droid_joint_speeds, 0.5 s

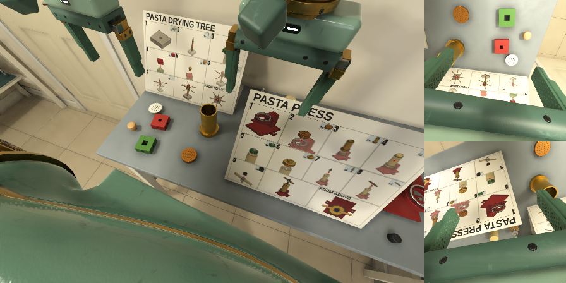R joints 122 8 -86 102 -101 113 -121, 346 34 360, 0 0 -100, 0 100 0, 110. L joints 10 131 6 128 154 -86 58, 330 343 341, 0 0 -100, 0 100 0, 110. Torso joints 330. Base. Camera 130 30 550, 46 21 -86, 42 -91 0

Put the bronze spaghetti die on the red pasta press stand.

[0.00, 0.00, 0.00, 0.01, 0.00, 0.00, 0.00, 0.00, 0.00, 0.00, 0.00, 0.00, 0.00, 0.00, 0.00, 0.00, 0.000, -0.058, 0.137, 0.151]
